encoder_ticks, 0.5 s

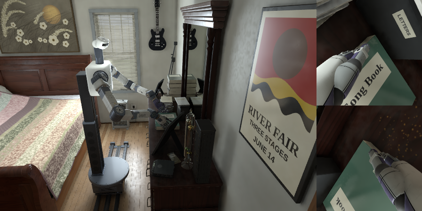R joints 37 48 -62 88 -120 26 -59, 619 -170 986, 35 90 -26, 53 -42 -73, 30, tips 55 104 74, 27 143 97, 5 153 102, -17 145 97, -40 123 85. L joints 38 28 -61 85 38 -37 134, 625 5 986, 30 -92 -26, -56 -39 73, 28, tips 55 -104 75, 26 -141 100, 5 -153 102, -17 -145 97, -40 -123 85. Torso joints 880. Base. Camera 415 -1791 1852, 8 91 -41, 100 -9 -1
2471,2595,1346,3055,681,2343,1376,30,55,104,74,27,143,97,5,153,102,-17,145,97,-40,123,85,2482,2361,1356,3018,2477,1631,3578,28,55,-104,75,26,-141,100,5,-153,102,-17,-145,97,-40,-123,85,880,0,0,2048

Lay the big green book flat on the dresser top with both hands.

2469,2593,1346,3053,678,2341,1376,25,56,104,74,27,143,97,3,144,112,-15,127,113,-39,115,92,2478,2358,1361,3016,2473,1630,3575,23,56,-104,74,27,-143,97,4,-142,113,-14,-129,112,-39,-115,93,880,0,0,2048
